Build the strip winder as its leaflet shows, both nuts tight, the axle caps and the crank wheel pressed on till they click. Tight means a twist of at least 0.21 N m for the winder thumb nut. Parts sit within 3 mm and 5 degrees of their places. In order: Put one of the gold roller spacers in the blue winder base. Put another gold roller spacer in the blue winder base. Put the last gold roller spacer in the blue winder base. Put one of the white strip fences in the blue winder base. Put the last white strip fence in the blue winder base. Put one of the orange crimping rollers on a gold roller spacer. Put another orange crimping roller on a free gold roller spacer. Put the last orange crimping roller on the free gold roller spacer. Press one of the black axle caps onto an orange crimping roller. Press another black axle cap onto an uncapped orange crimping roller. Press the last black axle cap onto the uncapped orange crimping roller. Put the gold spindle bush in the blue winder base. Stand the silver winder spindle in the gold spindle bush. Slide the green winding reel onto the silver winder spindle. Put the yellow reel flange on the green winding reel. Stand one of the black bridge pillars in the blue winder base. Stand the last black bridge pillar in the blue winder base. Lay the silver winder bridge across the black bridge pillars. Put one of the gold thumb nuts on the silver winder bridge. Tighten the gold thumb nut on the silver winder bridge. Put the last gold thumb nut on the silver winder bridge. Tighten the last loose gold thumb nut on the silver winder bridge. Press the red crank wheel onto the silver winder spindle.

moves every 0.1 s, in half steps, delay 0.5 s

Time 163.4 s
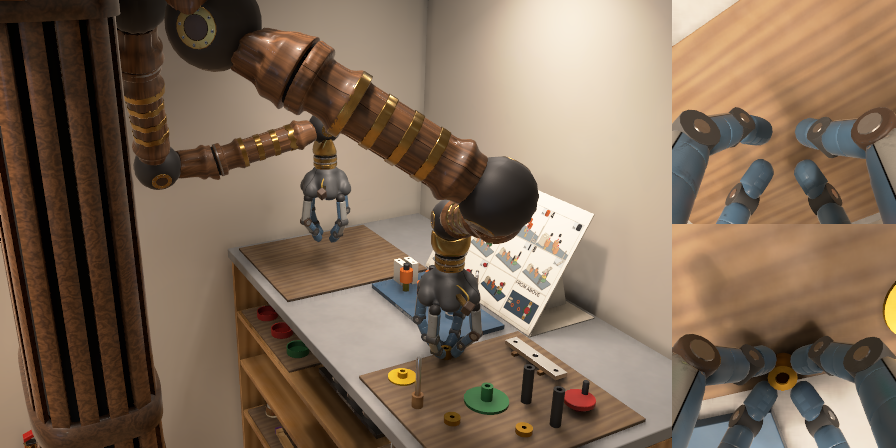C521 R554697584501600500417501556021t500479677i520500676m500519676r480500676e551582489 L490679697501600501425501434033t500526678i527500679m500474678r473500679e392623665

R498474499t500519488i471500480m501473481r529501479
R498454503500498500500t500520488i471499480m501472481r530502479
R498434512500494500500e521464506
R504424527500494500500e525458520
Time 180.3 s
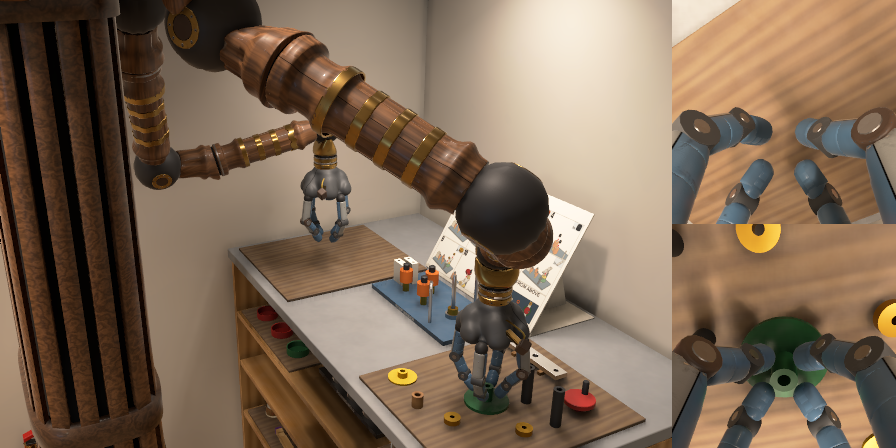C521 R568695545500600500413500549026t500478679i523500679m500523679r477500680e545574455 L490679697501600501425501434033t500526678i527500679m500474678r473500679e392623665

R497488500t500518489i473500482m500474483r527499483
R496474505t500516490i474500483m499475484r524499484
R497456523i476501484m499477485r523499485e519478515
R497444546t500515491i476501485m499477486
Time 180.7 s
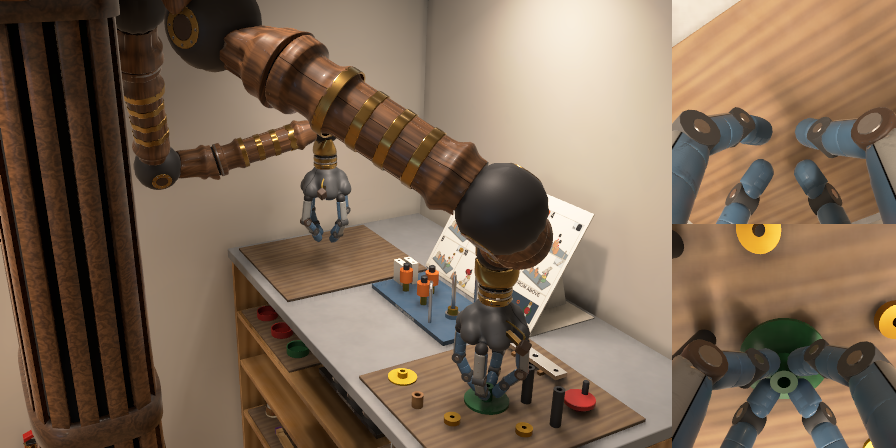C521 R568695544500600500413500549017t500482678i518500678m500518678r482500678e545574455 L490679697501600501425501434033t500526678i527500679m500474678r473500679e392623665

R495446570r523499486
R493454589m499478486
R493460599r522499486
R491466601i477501485
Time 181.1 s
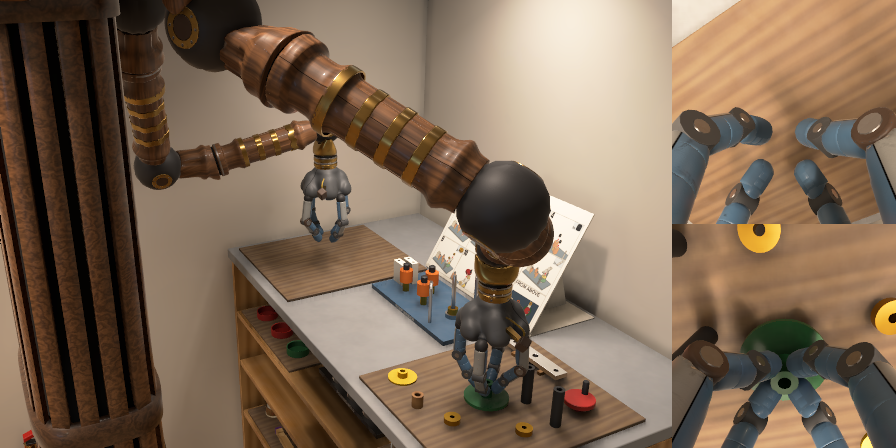C521 R567692545500600500413500549014t500483677i517500677m501517677r483501677e545573455 L490679697501600501425501434033t500526678i527500679m500474678r473500679e392623665

R491468601e527500591
R493470599e525496594
R494468600e519496595
R494468600e514498595
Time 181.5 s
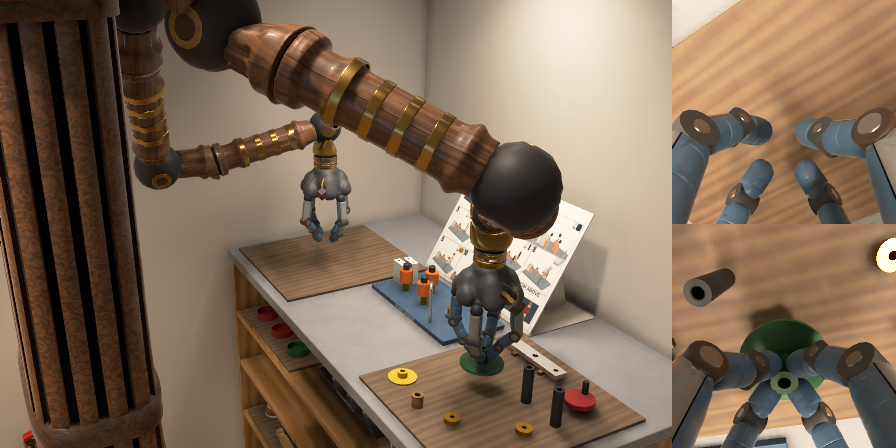C521 R567681559501600500413500549014t500483677i517500677m501517677r483501677e551569464 L490679697500600501425501434033t500526678i527500679m500474678r473500679e392623665

R494468600e511496596
R495470599e507492597
R495470599t500514492i477501486m499479487e502490597
R495472593e498492593
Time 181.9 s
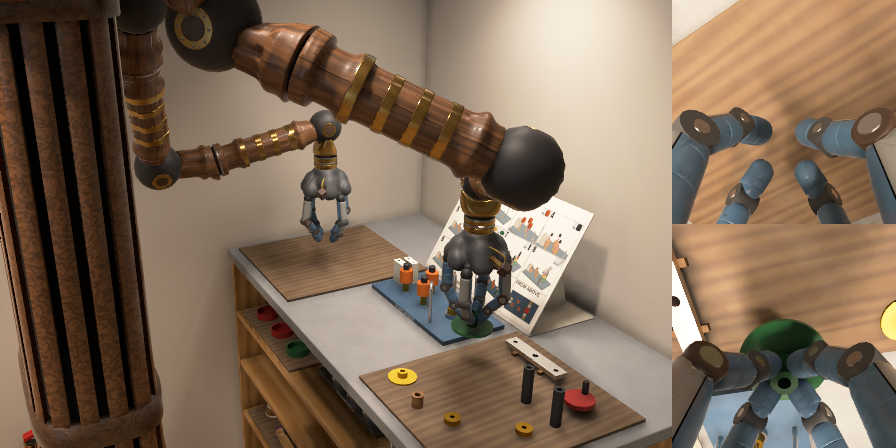C521 R566674582500600500413500549014t500483677i517500677m500517677r483501677e557569483 L490679697501600501425501434033t500526678i527500679m500474678r473500679e392623665

R493480579e495492580
R496488563e492496565
R496498540
R498504519
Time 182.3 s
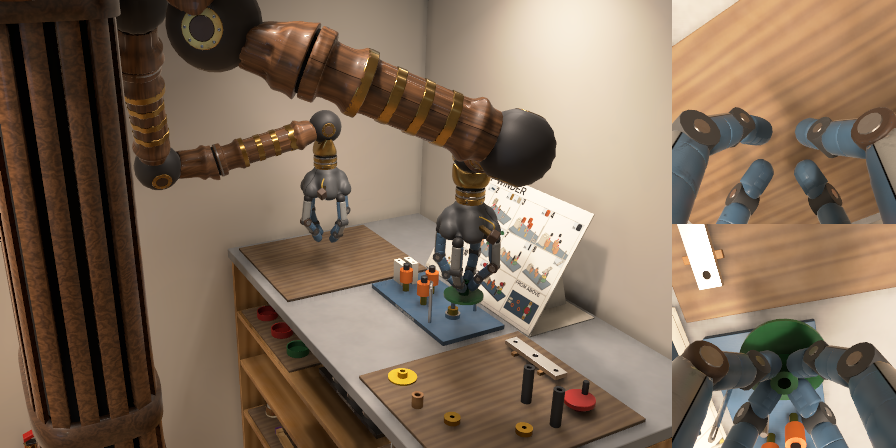C521 R565668604500600500413500549014t500483677i517500677m500517677r483501677e559568504 L490679697501600501425501434033t500526678i527500679m500474678r473500679e392623665

R499504504
Ri478501487r521498487
hold
hold
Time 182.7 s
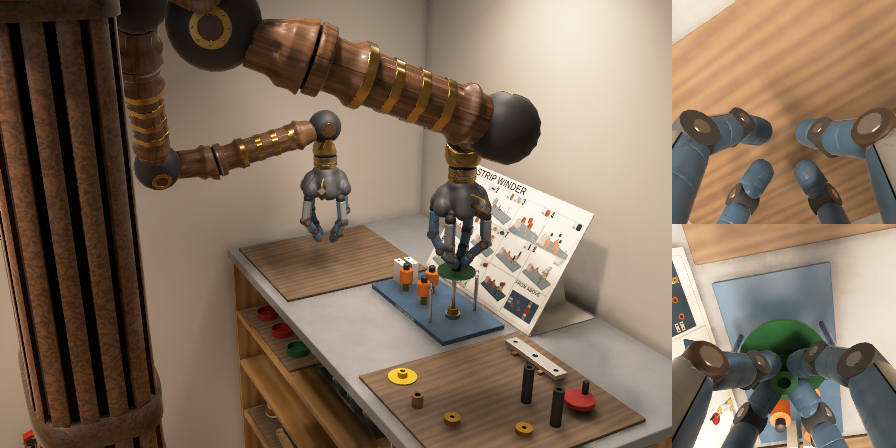C521 R564664623500600499413500549014t500483677i517500677m500517677r483501677e559566522 L490679697501600501425501434033t500526678i527500679m500474678r473500679e392623665

hold
Rt500514492i478501486m498480488r521499487
R499498494
hold
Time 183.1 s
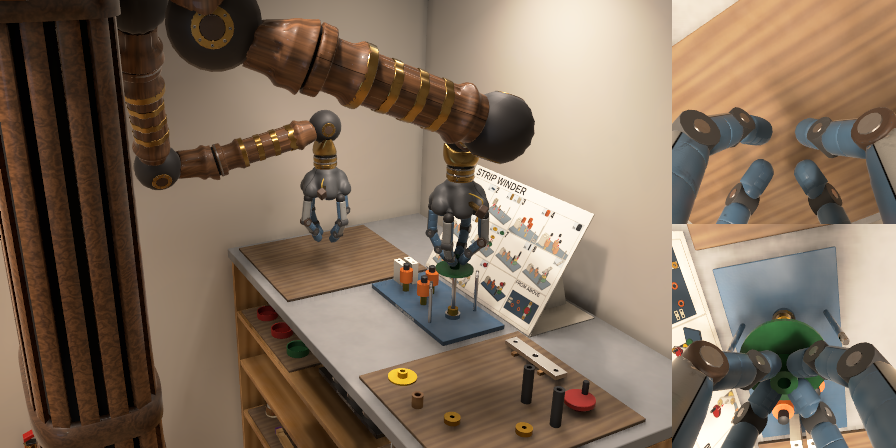C521 R564665626500600500413500549014t500483677i517500677m500517677r483500677e558567525 L490679697501600501425501434033t500526678i527500679m500474678r473500679e392623665

hold
hold
R498504496
R499510494
R501512496
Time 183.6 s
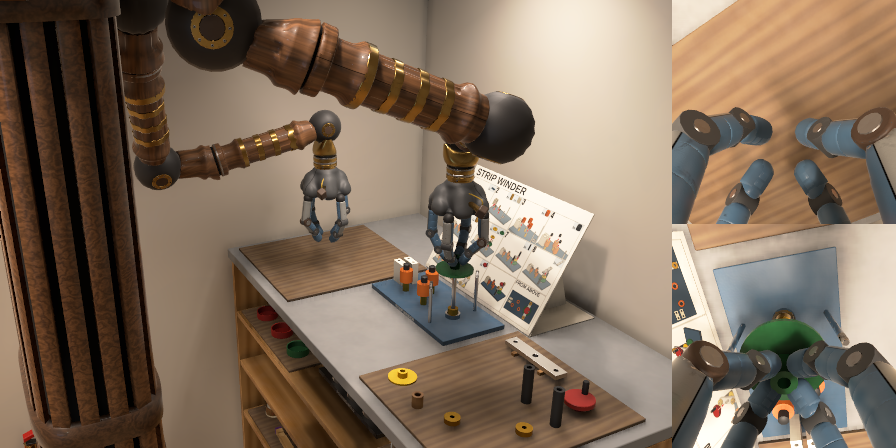C521 R564665626500600500413500549014t500483677i517500677m500517677r483500677e558567524 L490679697501600501425501434033t500526678i527500679m500474678r473500679e392623665

R501512496
R498514496
R497514498
R498512499
R498508499
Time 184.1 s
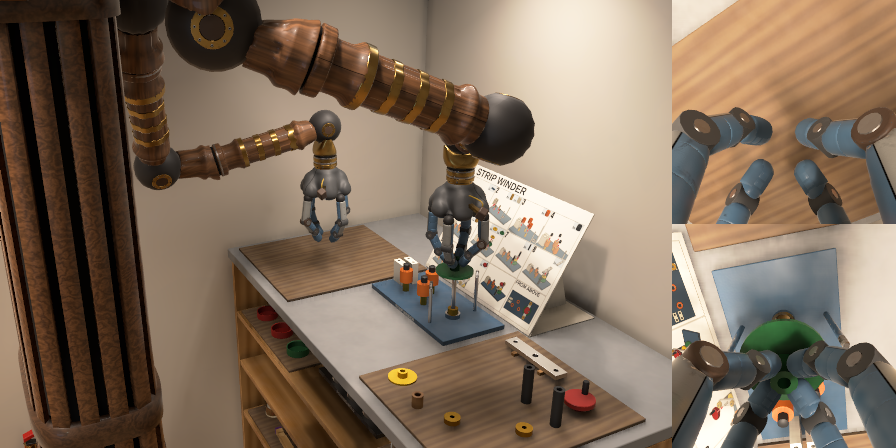C521 R564665625500600500413500549014t500483677i517500677m500517677r483500677e557567524 L490679697501600501425501434033t500526678i527500679m500474678r473500679e392623665

hold
hold
hold
R500506497
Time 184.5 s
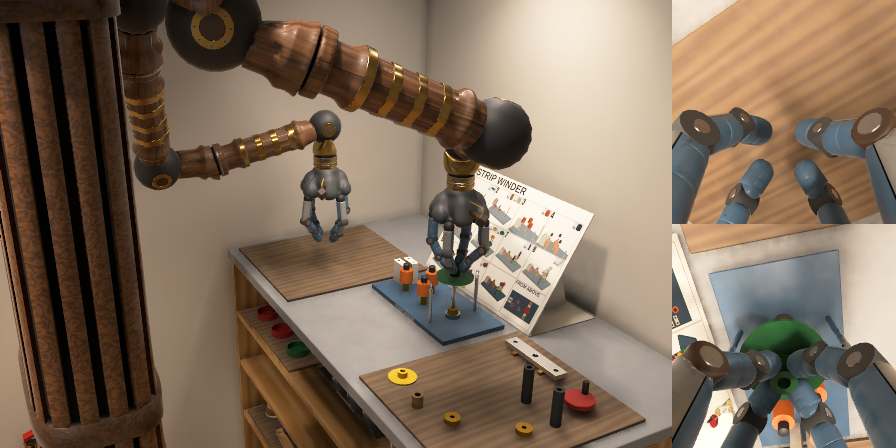C521 R564669625500600500413500549014t500483677i517500677m500517677r483500677e557569524 L490679697501600501425501434033t500526678i527500679m500474678r473500679e392623665

R500518497
R498534496
R498546496e488520516
R498550496e486520517
R500544497
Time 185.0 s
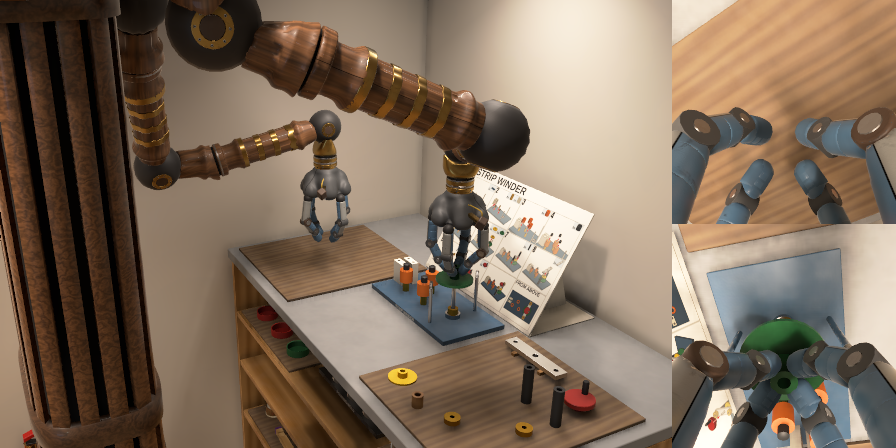C521 R564671625500600500413500549014t500483677i517500677m500517677r483500677e556570525 L490679697501600501425501434033t500526678i527500679m500474678r473500679e392623665

R500538497
R498530496t500510494i483500490m499485491r516499490
R498518496t500503498i494500497m500495497r506500497
R500510497t500499500i501500500m500501500r499500500
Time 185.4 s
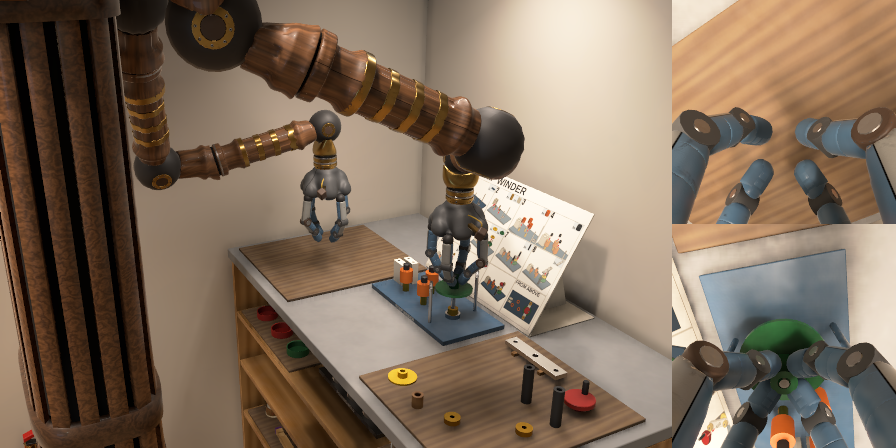C521 R564678625500600500413500549014t500483677i517500677m500517677r483500677e554573526 L490679697501600501425501434033t500526678i527500679m500474678r473500679e392623665

Rt500499500i501500500m500501500r499500500
Rt500498500i502500500m500501500r498500500
Rt500498500i502500500m500502500r498500500
R498498496t500494500i506500500m500506500r494500500
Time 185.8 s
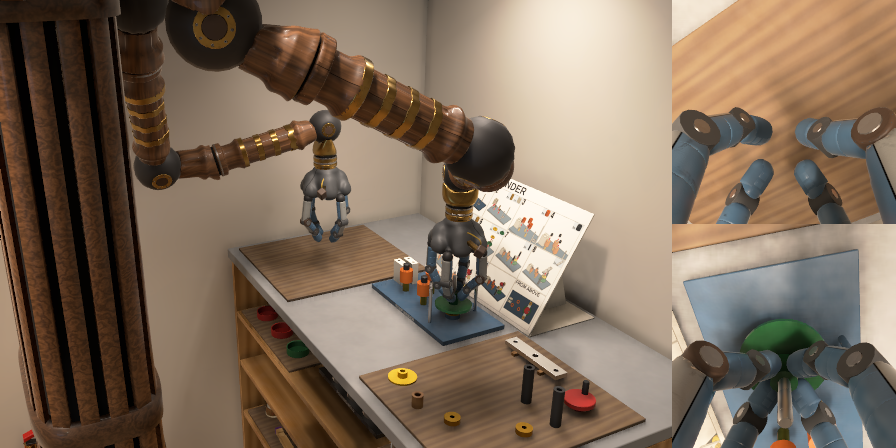C521 R564687625500600500413500549015t500483677i517500677m500517677r483500677e552577528 L490679697501600501425501434033t500526678i527500679m500474678r473500679e392623665

R498486496t500492501i508500501m500510501r492500501
R498472496t500493501i507500501m500507501
R500450497
R498432499i502500500r498500500e519466495
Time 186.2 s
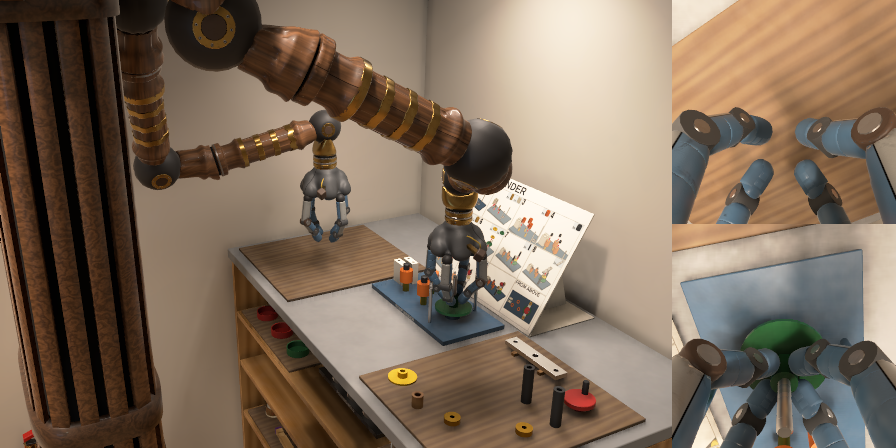C521 R564688625500600500413500549019t500481678i519500678m500519677r481501678e551578529 L490679697501600501425501434033t500526678i527500679m500474678r473500679e392623665

R498428496t500499500e521462493
R494436488i501500500r499499500e517470485
R483456466e513484467
R470476445e512494450
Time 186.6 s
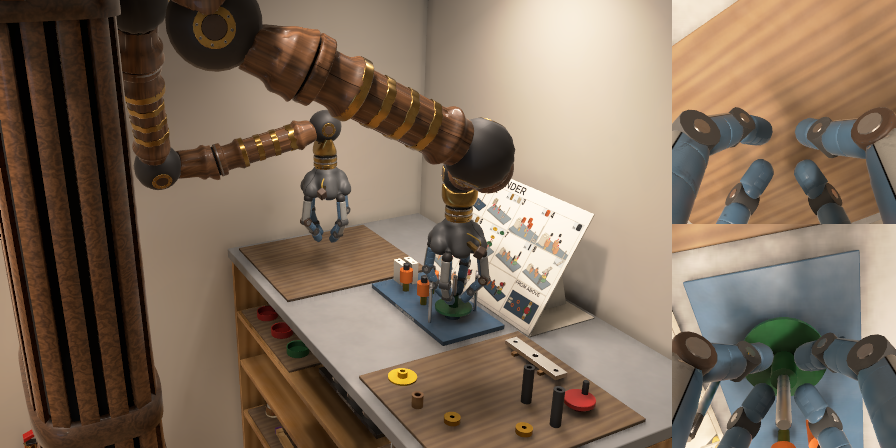C521 R564686625501600500413500549035t500473678i526500678m500527678r474501678e552577527 L490679697501600501425501434033t500526678i527500679m500474678r473500679e392623665

R459496424e507506434
R450510412e502514424
R448520408e496516422
R450524409e492516427
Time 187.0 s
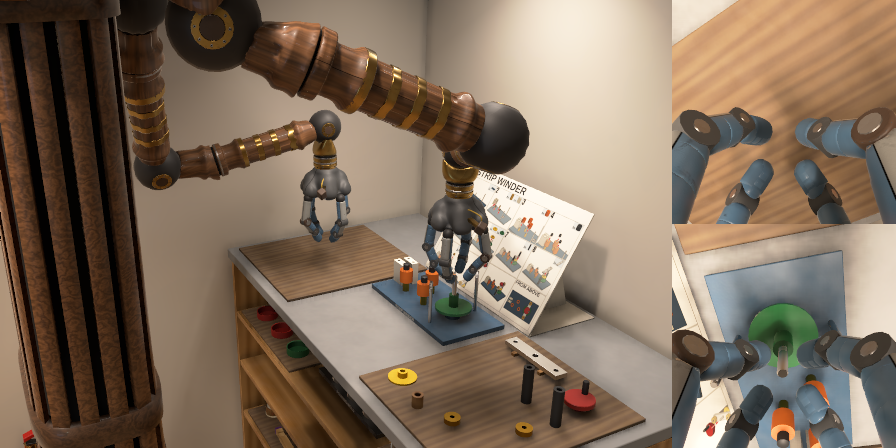C521 R563671624501600501413501549037t500472679i528500679m500528678r472500678e556570524 L490679697501600501425501434033t500526678i527500679m500474678r473500679e392623665

R450528412
R447530412
R447528412
R447526412
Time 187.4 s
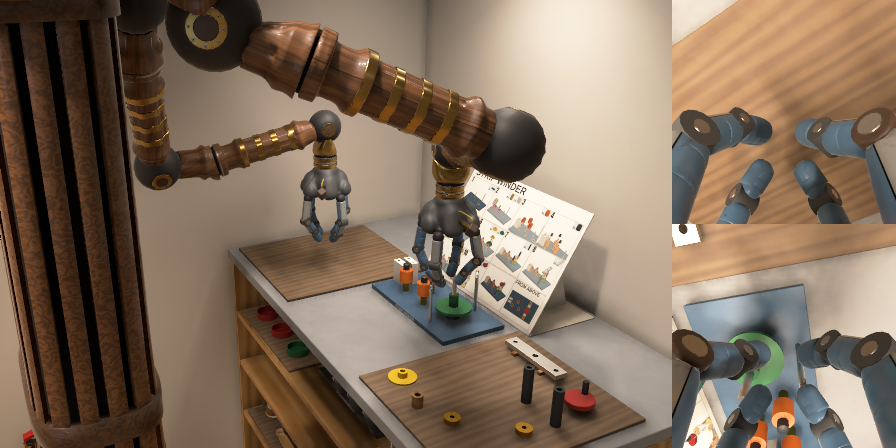C521 R555670609501600501413501549037t500471679i528500679m500528678r472500678e558570508 L490679697501600501425501434033t500526678i527500679m500474678r473500679e392623665

R451528414
R454532420e484506443
R463536434
R473536453
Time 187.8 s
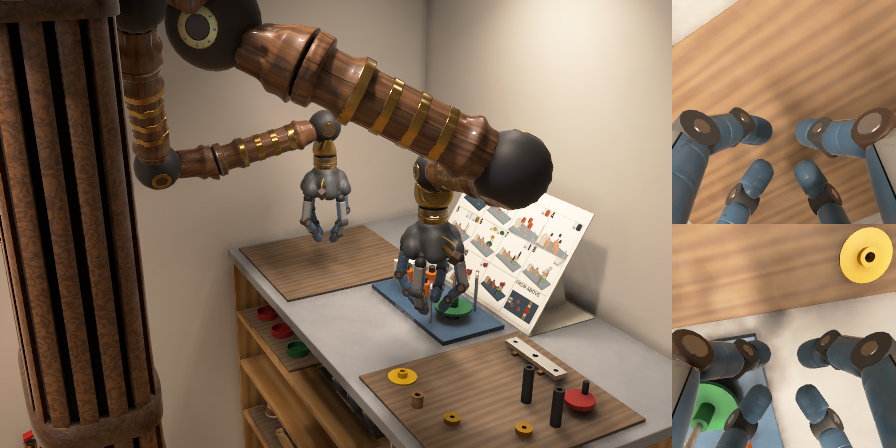C521 R544675590501600501413500549037t500471679i528500679m500528678r472500678e556574490 L490679697501600501425501434033t500526678i527500679m500474678r473500679e392623665

R484528472
R493520487
R495510496
hold
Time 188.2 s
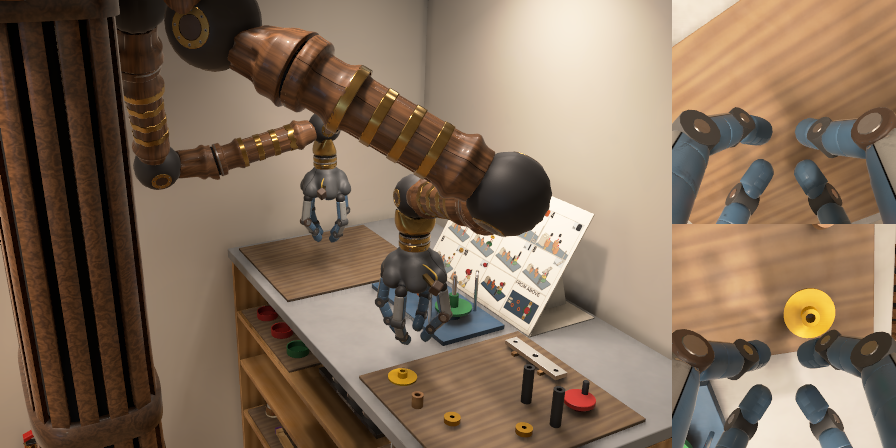C521 R534682572501600501413500549037t500471679i528500679m500528678r472500678e551577475 L490679697501600501425501434033t500526678i527500679m500474678r473500679e392623665

hold
hold
hold
R500506500
